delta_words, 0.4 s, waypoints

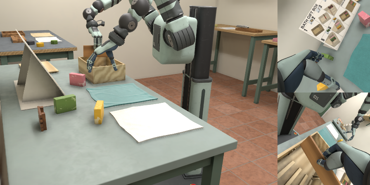R -221 270 1476, 1 100 0, 49 -1 -87, 0, tips 14 31 104, 16 45 105, 4 43 104, -11 40 102. L -135 264 999, 0 100 0, 98 0 17, 81, tips 13 10 103, 18 -89 104, 3 -89 105, -11 -90 102. Base. Camera 423, 1 34 94, 100 -2 0

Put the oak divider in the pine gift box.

R down 5 tipnear 1 ccw 7 tipright 1t500523489i501484493m500496498r500498499 L right 0 B500500500
